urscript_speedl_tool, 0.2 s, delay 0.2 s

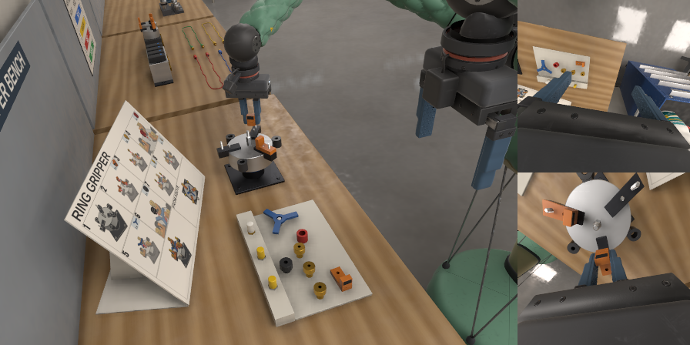R -72 535 940, 0 100 0, -97 0 23, 22. L 215 311 419, 0 100 0, 24 0 -97, 110. Camera 686, -6 61 79, 99 10 0

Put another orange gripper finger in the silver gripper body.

speedl(in_tool([0.008, 0.000, 0.003, 0.00, 0.00, 0.00]), a=5) # right
rq_move(255) # right
speedl(in_tool([0.000, 0.001, 0.000, 0.00, 0.00, 0.00]), a=5) # left
rq_move(0) # left
